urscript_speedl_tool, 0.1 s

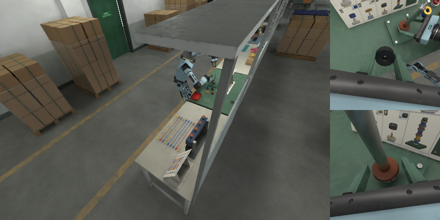R 770 1386 2095, 84 54 7, 9 0 -100, 69. L 795 1188 2288, 17 87 -45, -93 0 -36, 38. Base. Camera 2272, -5 69 72, 100 7 0

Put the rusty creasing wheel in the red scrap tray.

speedl(in_tool([0.000, 0.000, 0.000, 0.00, 0.00, 0.00]), a=5) # right
rq_move(188) # right
speedl(in_tool([0.000, 0.000, 0.000, 0.00, 0.00, 0.00]), a=5) # left
rq_move(180) # left
set_base([0.000, 0.000, 0.00])
